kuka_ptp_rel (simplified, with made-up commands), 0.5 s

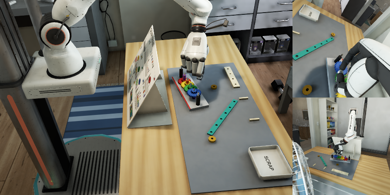R joints -13 46 85 -61 88 117, 647 -10 106, 5 -6 -100, -34 -94 4, 1, tips 24 49 155, 26 81 157, 9 62 96, -14 58 85, -30 57 78. Torso joints 586. Base. Camera 427 -1044 842, -2 78 -63, 100 -3 -7

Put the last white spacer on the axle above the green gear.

PTP_REL {A1 0.69, A2 0.54, A3 2.40, A4 4.56, A5 2.70, A6 8.10}
GRIP(0.1)
